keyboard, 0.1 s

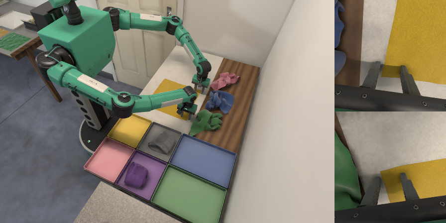R 117 1000 740, -1 100 1, -91 -2 42, 41. L 221 1000 961, -2 100 1, -91 -3 42, 40. Base. Camera 1013, 0 79 61, 100 0 0

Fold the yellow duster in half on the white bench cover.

-
